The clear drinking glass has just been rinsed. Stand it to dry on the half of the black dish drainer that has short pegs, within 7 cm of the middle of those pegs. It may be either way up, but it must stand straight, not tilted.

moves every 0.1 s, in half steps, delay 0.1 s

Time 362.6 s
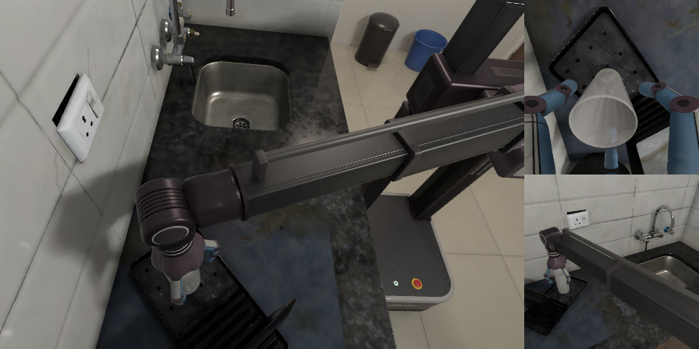C555 R479654300500600500586500449095t500439647i547526647m455525647e503592309

Rt500504500
Rt500505500
hold
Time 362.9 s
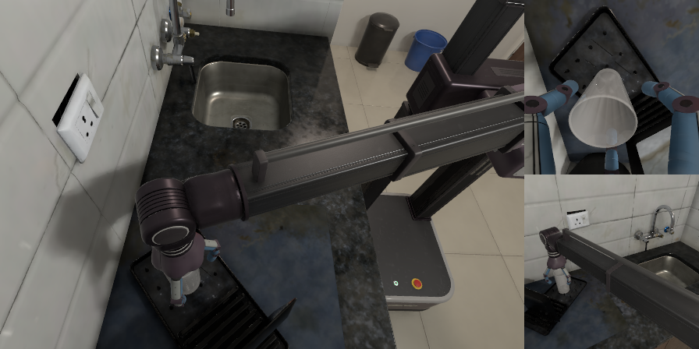C555 R479654300500600500586500449096t500442647i548527646m452528647e503592309

hold
R500496500
R500486500e502486498
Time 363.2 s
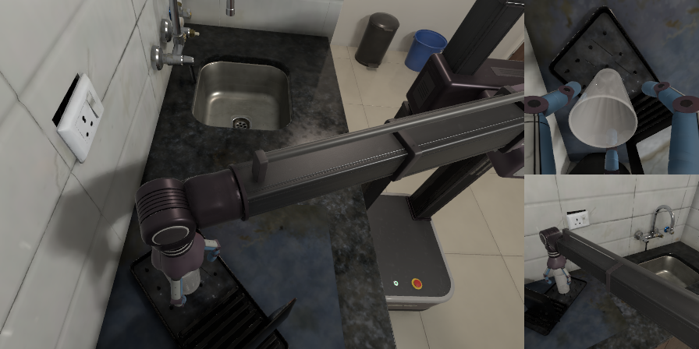C555 R479654300500600500586500449095t500444647i548527646m452528646e503592309

R500468500e502470498
R500450500e502454498
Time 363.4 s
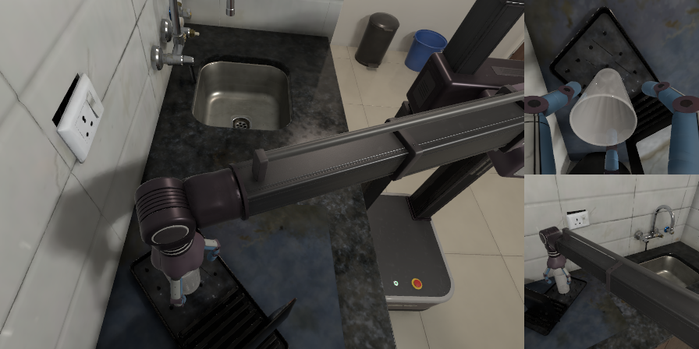C555 R479653300500600500586500449095t500444647i548527646m452528646e503592309

R500434500e502444498
R500424500e502440498
